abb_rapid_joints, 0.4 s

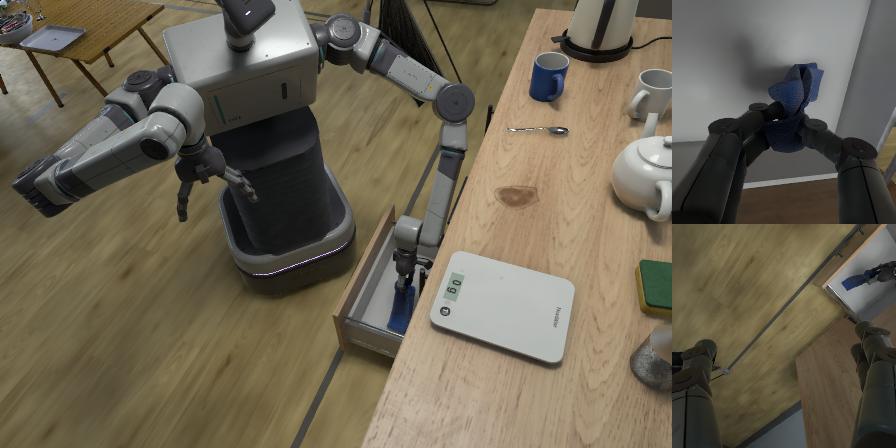R joints 120 45 -65 104 -82 115 151, 564 -171 876, 0 0 -100, 0 100 0, 126, tips 0 -75 146, 12 74 147, -12 74 147. L joints 84 47 -112 79 -113 31 3, 531 265 253, 12 -12 -99, 70 -69 17, 1, tips 0 15 145, 12 -4 147, -12 -2 146. Torso joints 22. Camera 1327 -98 1576, -65 14 -75, 34 93 -12
T_ROB_R: MoveAbsJ [119.8,45.5,-64.5,104.4,-82.2,115.2,150.8], vmax, fine, tool0;
T_ROB_R: g_MoveTo 126.1;
T_ROB_R: Set_thumb [0.0,-74.9,145.6];
T_ROB_R: Set_index [11.5,73.7,146.7];
T_ROB_R: Set_middle [-11.5,73.7,146.7];
T_ROB_L: MoveAbsJ [83.8,47.1,-112.1,78.6,-112.8,30.7,2.7], vmax, fine, tool0;
T_ROB_L: g_MoveTo 1.3;
T_ROB_L: Set_thumb [0.0,15.0,145.0];
T_ROB_L: Set_index [11.5,-4.3,146.9];
T_ROB_L: Set_middle [-11.5,-2.5,146.5];
Set_torso [22.5];

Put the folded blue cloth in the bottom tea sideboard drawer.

T_ROB_R: MoveAbsJ [119.9,45.4,-64.5,104.4,-82.2,115.3,150.8], vmax, fine, tool0;
T_ROB_R: Set_index [11.5,73.6,146.8];
T_ROB_R: Set_middle [-11.5,73.6,146.8];
T_ROB_L: MoveAbsJ [77.6,47.2,-112.9,72.4,-111.3,23.1,-2.0], vmax, fine, tool0;
T_ROB_L: g_MoveTo 0.0;
T_ROB_L: Set_thumb [0.0,-11.8,130.3];
T_ROB_L: Set_index [11.5,17.8,134.6];
T_ROB_L: Set_middle [-11.5,17.8,134.7];
